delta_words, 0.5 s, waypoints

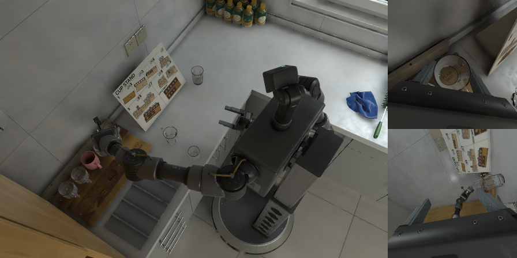R 91 1273 788, -94 -20 26, -23 97 -9, 110. L -510 1346 758, -10 75 65, 99 0 15, 77. Base. Camera 1468, -4 87 49, 100 5 0

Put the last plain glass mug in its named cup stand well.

R right 0 L down 15 close 10 B500500500
